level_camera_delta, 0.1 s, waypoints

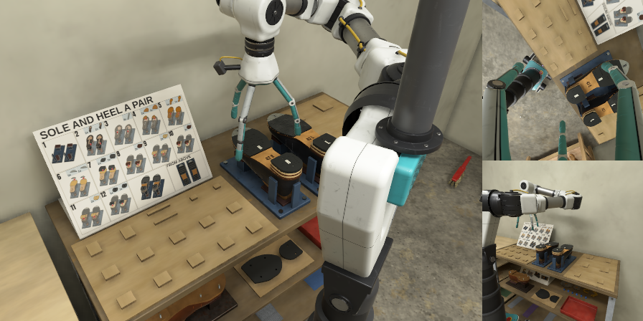R 36 534 774, 0 100 1, 44 -1 90, 175, tips 0 -97 200, 84 48 200, -84 48 200. Base. Camera 823, 0 62 78, 100 0 0

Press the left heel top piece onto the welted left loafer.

R489494491500500500500t500500500i500500500m500500500 B500500500
